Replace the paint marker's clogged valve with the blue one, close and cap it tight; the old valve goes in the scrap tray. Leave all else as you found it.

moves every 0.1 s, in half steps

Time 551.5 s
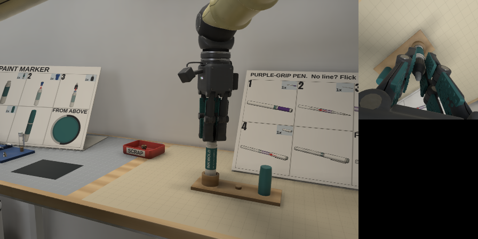C510 R518534407500600500489500599018e538454290

R499504502500604500500e478464505
R499504502500604500500
R500504500500604500500e475460506
R500504500501604498500e475462506
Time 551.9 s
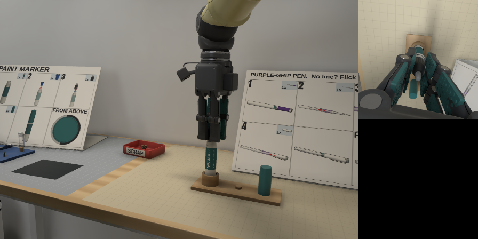C510 R518534407500600499563500577018e532445292

R500504500501604498500
R499504502500604500500e465456512
R499504502500604500500
R500504500500604500500e460454516
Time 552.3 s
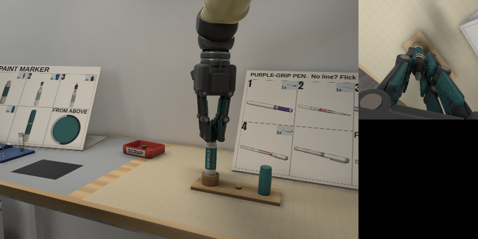C510 R518534407500600500600500508018e524435294

R500504500500604500500
R502504501500604500500e455454520
R500506500500604500500e452456522
R500506500500604500500e445454525
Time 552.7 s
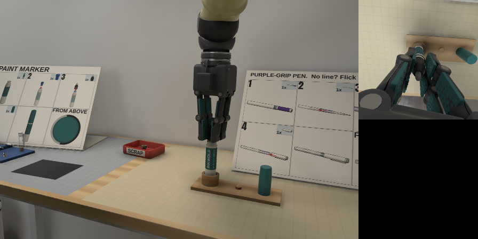C510 R518535407499600500575500434018e514425298

R498506499498604499500e440456529
R500506500498604499500
R500506500500604500500e433458537
R499506502500604500500e434462540
